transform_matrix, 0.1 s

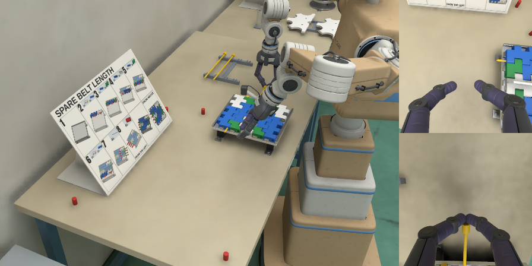R 308 -122 923, 0 0 -100, -95 30 0, 0, tips 0 -7 146, 0 7 147. L 387 290 1003, 49 -7 -87, -13 -99 0, 28, tips 0 22 146, 0 -22 146. Base. Camera 384 1375 1830, 10 -78 -61, -99 -12 0
right matrix: -0.302 -0.953 -0.004 0.308 -0.953 0.302 -0.003 -0.122 0.004 0.003 -1.000 0.923; gripper: 0.000; thumb: 0.000 -0.007 0.146; index: 0.000 0.007 0.147
left matrix: 0.860 -0.134 0.493 0.387 -0.116 -0.991 -0.068 0.290 0.498 0.001 -0.867 1.003; gripper: 0.028; thumb: 0.000 0.022 0.146; index: 0.000 -0.022 0.146
base: 0.000 0.000 0.000

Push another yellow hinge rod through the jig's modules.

right matrix: -0.302 -0.953 -0.004 0.310 -0.953 0.302 -0.002 -0.116 0.003 0.003 -1.000 0.923; thumb: 0.000 0.008 0.138; index: 0.000 -0.015 0.135
left matrix: 0.859 -0.134 0.493 0.387 -0.116 -0.991 -0.068 0.290 0.498 0.001 -0.867 1.003; thumb: 0.000 0.023 0.146
